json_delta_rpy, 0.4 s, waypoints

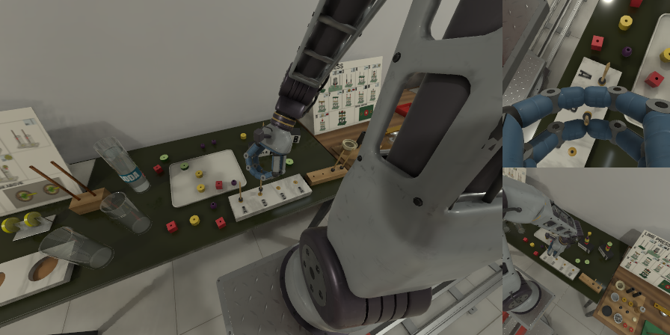R 580 33 143, -22 47 -85, 91 42 0, 0, tips 18 -7 130, 18 4 129, -18 8 131, -18 -7 131. Base. Head -21 48. Camera 305 162 519, 62 -24 -75, -36 -93 0

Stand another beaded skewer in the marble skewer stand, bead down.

{"arm": {"position": {"x": 0.8, "y": 0.7, "z": -0.3}, "rotation": {"roll": -0.1, "pitch": -0.1, "yaw": 0.0}, "thumb": {"thumb_x": 0.0, "thumb_y": 4.2, "thumb_z": -2.5}, "index": {"index_x": 0.0, "index_y": -7.1, "index_z": -4.1}, "middle": {"middle_x": 0.0, "middle_y": -10.1, "middle_z": -6.3}, "ring": {"ring_x": 0.0, "ring_y": 10.0, "ring_z": -6.2}}, "base": {"forward": 0.0, "left": 0.1, "turn_left": 0.0}}
